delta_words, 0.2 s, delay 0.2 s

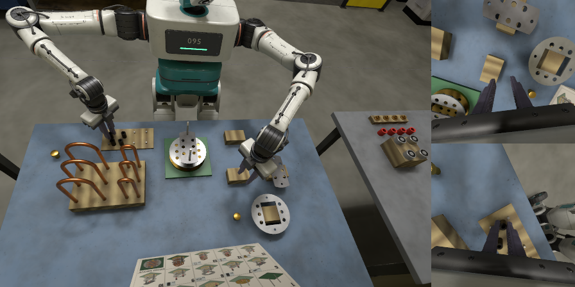R -319 834 539, 0 100 0, 49 0 87, 18. L 225 763 353, -1 100 0, 60 1 -80, 37. Base. Camera 872, 12 84 53, 99 -15 0

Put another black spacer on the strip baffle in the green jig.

R right 0 tipaway 0 close 9 L right 88 down 23 near 50 cw 25 tipright 1 B500500500
